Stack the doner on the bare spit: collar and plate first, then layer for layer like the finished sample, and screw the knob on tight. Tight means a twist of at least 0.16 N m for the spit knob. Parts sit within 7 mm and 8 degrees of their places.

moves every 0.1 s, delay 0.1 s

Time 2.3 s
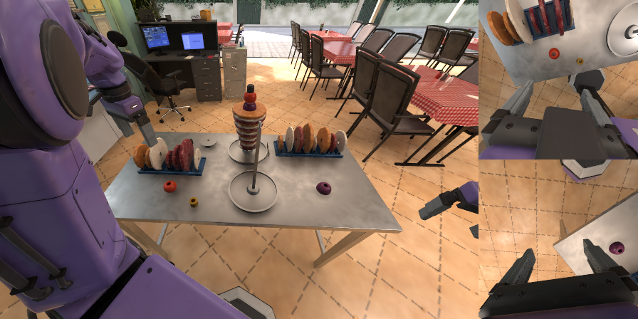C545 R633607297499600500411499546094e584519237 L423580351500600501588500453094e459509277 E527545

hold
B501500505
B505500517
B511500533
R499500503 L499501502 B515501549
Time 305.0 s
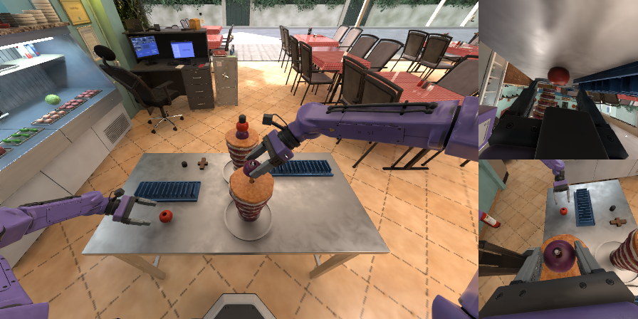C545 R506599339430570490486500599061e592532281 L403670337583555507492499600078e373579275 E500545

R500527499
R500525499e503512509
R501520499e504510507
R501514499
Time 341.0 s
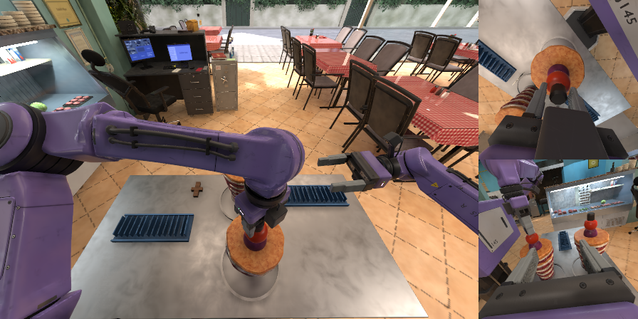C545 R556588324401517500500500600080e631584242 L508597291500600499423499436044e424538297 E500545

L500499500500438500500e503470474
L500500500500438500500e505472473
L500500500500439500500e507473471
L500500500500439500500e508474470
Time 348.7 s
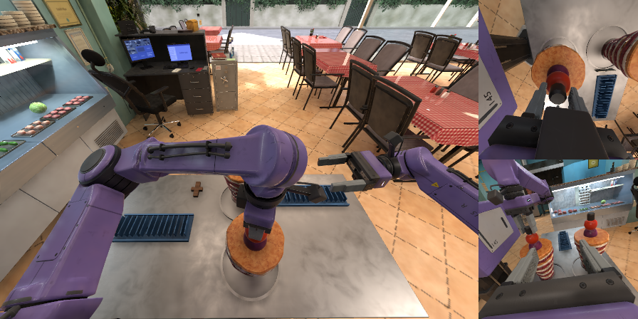C545 R556588324401517500500500600080e631584242 L507597293499600500519500598045e429567309 E500545

L500500500500440500500e492470491
L500500500500440500500e491469489
L500499500500440500500e492468487
L500499500500440500500e494468485
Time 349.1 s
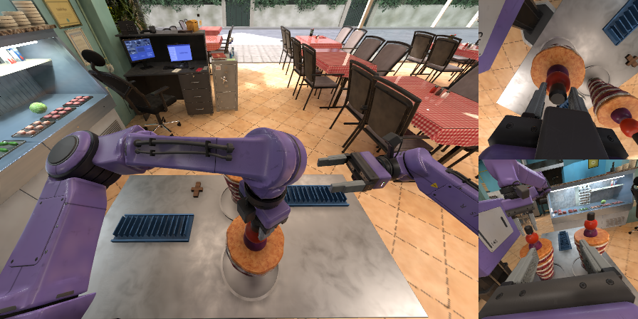C545 R556588324401517500500500600080e631584242 L507598292499600500444500583045e426556306 E500545

L500499500500440500500e495468484
L500500500500440500500e496469483
L500499499500440500500e497469481
L499500499500440500500e498470479
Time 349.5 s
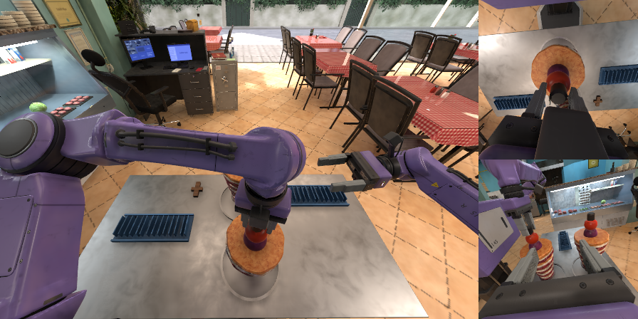C545 R556588324401517500500500600080e631584242 L507597292499600499402500519045e424543300 E500545

L499499500501440500500e500470478
L500499500500440500500e502470477
L500499500500440500500e504471475
L500500500500440500500e505472474
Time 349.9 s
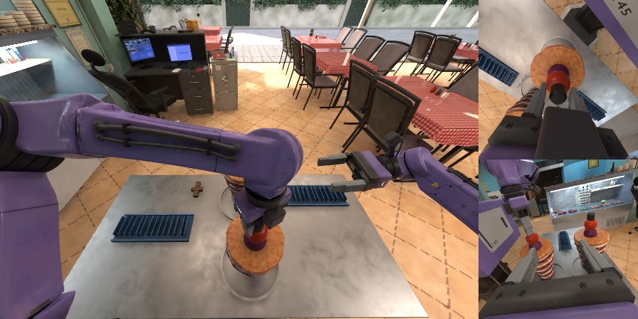C545 R556588324401517500500500600080e631584242 L508597291500600499417500444045e424532292 E500545

L500500500500440500500e506474472
L500499500500440500500e508475471
L500499500500440500500e510476470
L500500500500440500500e512477469
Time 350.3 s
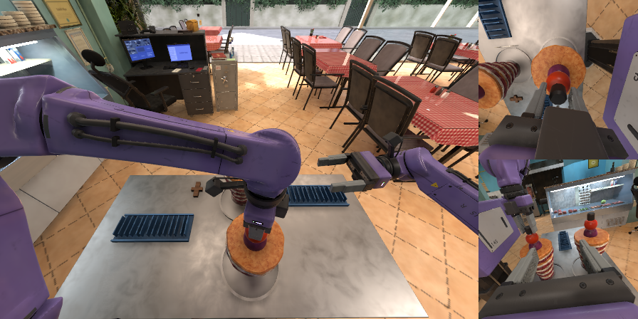C545 R556588324401517500500500600080e631584242 L508597291501600499481500402045e427522282 E500545

L500500500500440500500e511482472
L500500500500440500500e508490482
L500499500500440500500e504496491
L500500500500440500500e502498497
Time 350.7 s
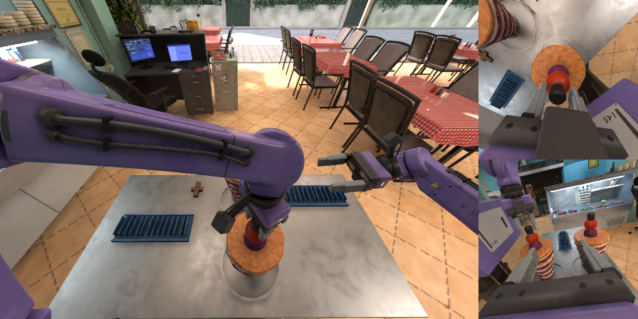C545 R556588324401517500500500600080e631584243 L509597292501600500556500417045e431515272 E500545

L500500501500440500500e501499498
L500500500500440500500e499500501
L500499500500440500500e499501502
L499499500500440500500e499500501
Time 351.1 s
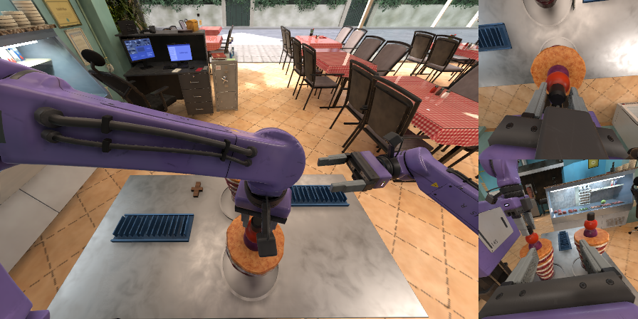C545 R556588324401517500500500600080e631584242 L509597293500600501598500481045e431515271 E500545

L499500500500439500500e500499499
L499500500500439500500e504495490
L500500499500440500500e511490478
L500499499500452500500e512489475
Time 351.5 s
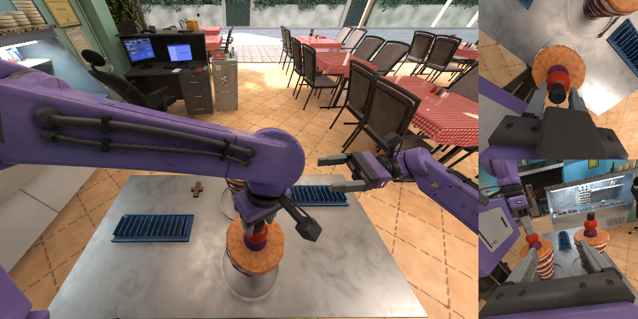C545 R556588324401517500500500600080e631584242 L508597293499600501583500556045e432514270 E500545

L501499499501472500500e508493484
Le503498494
hold
hold
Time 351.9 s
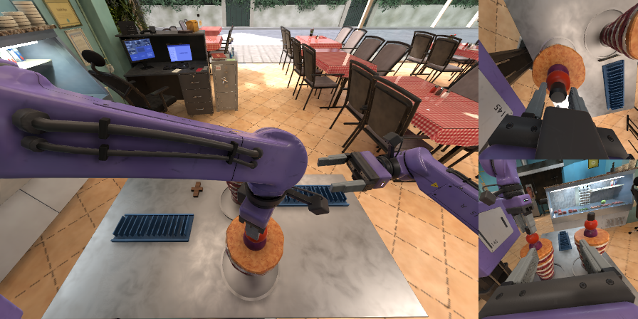C545 R555588324401517500500500600080e631584243 L507597293499600501551500586045e435511264 E500545

hold
L500500500500500500497
hold
L500500500500500500497
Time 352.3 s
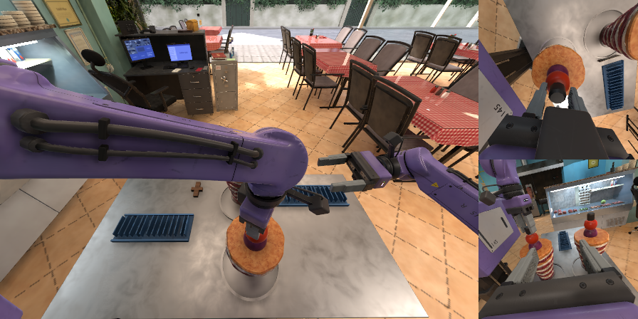C545 R556588324401517500500500600080e631584242 L508597293499600501551500586042e435511263 E500545

hold
L499500500500500500497
hold
L500500500500500500497
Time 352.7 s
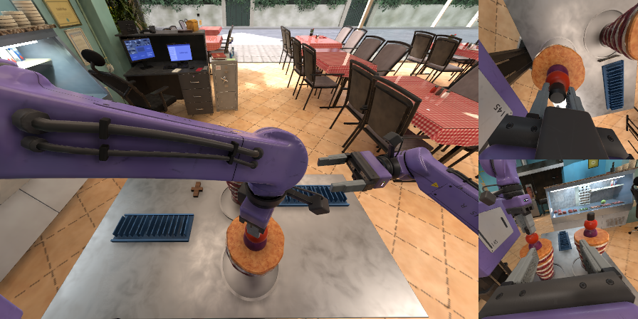C545 R556588324401517500500500600080e631584242 L508597293499600501551500586036e435511263 E500545

hold
L500500500500500500497
hold
L500500500500500500497
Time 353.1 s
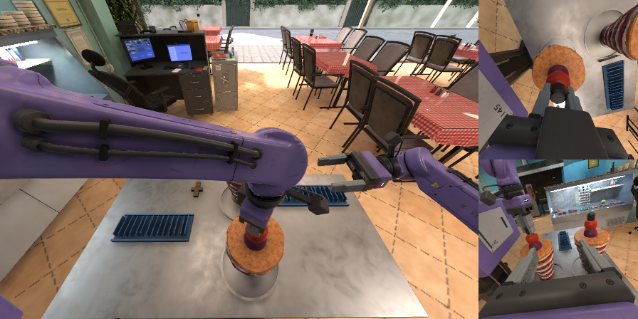C545 R556588324401517501500500600080e631584243 L508597293499600501551500586031e435511264 E500545

hold
L500500500500512500500
L500500500500533500500
L500500500499551500500e485514530
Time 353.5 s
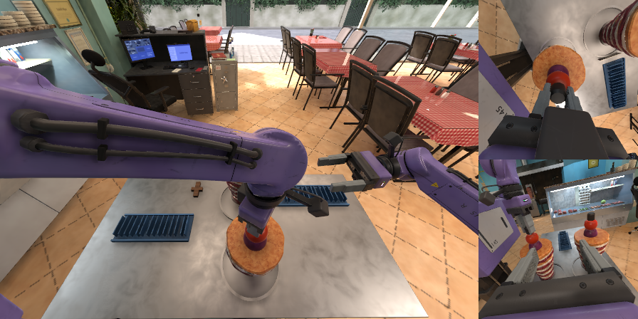C545 R556588324401517500500500600080e631584242 L507597293499600501559500581031e435511264 E500545

L501501500499559500500e483518536
L501501500499560500500e484521537
L501501500500560500500e486523534
L501501501500560500500e488525533
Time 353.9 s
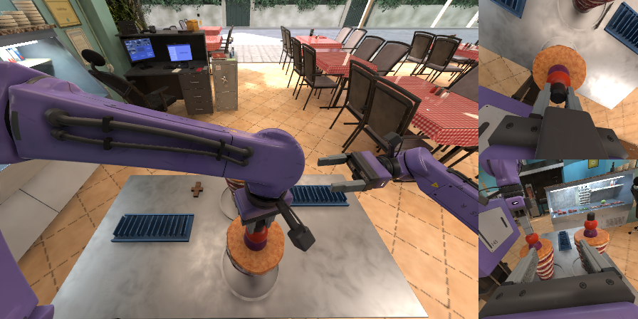C545 R556588324401517501501500600080e631584242 L508597293500600501598500520031e430517275 E500545

L501500501499561500500e490526531
L501500500499561500500e492527530
L501501500499561500500e494528528
L501501500500560500500e495529527
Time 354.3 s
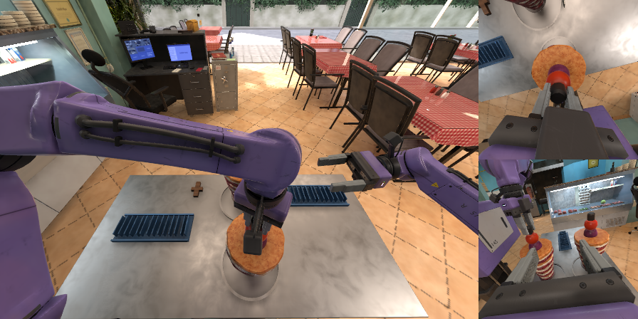C545 R556588324401517501501500600080e631584242 L509597292500600501583500445031e425526287 E500545

L501501500500560500500e497530525
L501501500500560500500e498531524
L501501500499561500500e500532522
L501501500499561500500e502532521
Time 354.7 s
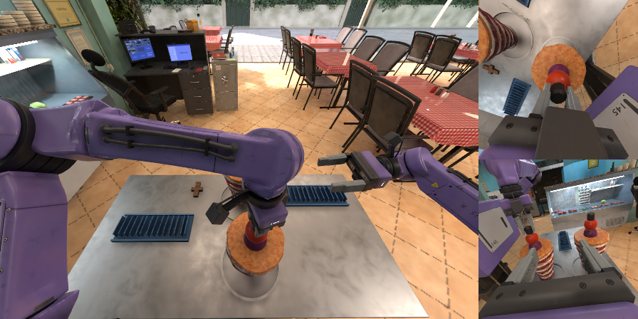C545 R556588324401517501501500600080e631584242 L508597292501600500520500402031e424537296 E500545

L501501500500561500500e503533519
L501501500500560500500e504533517
L501501500500560500500e506533516
L501501500500561500500e507533514
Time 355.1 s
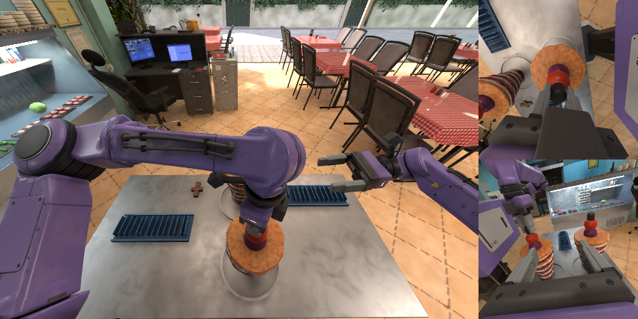C545 R556588324401517501501500600080e631584242 L508597291500600500445500417031e425549303 E500545

L501501500500561500500e508534513
L501501500499561500500e509534511
L501501500499560500500e510533509
L501501500499560500500e511531507
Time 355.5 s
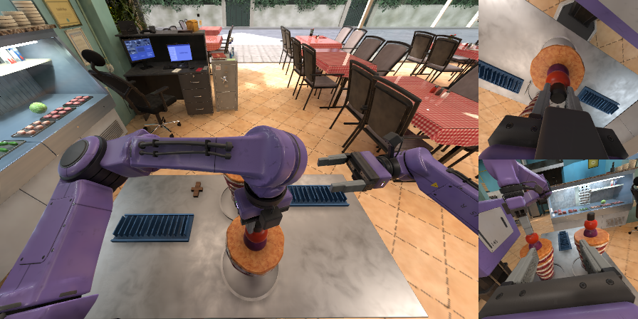C545 R556588324401517501500500600080e631584242 L507597291500600499402499480031e428561308 E500545

L501501500500561500500e509525505
L500501500500561499500e505515503
L500501500500561499500e502508501
L500501500500561500500e501504501
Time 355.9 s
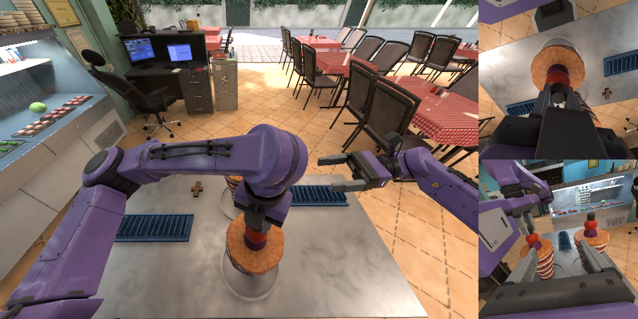C545 R556588324401517500500500600080e631584242 L507597292499600499417500555031e431570310 E500545

L500501500500561500500e501501500
L500501500500560500500e500501500
L500501500500560500500e500502500
L500501500500560500500e500502500
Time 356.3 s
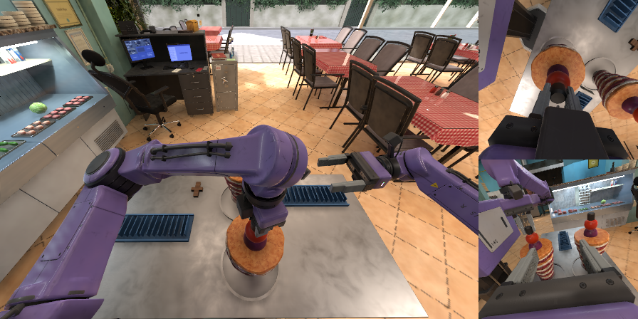C545 R556588324401517501500500600080e631583242 L507597293499600500480500598031e431570310 E500545

L500501500500561500500e501504501
L499501501500549500500e501503500
L499501501500528500500e500502500
L499501501500510500500
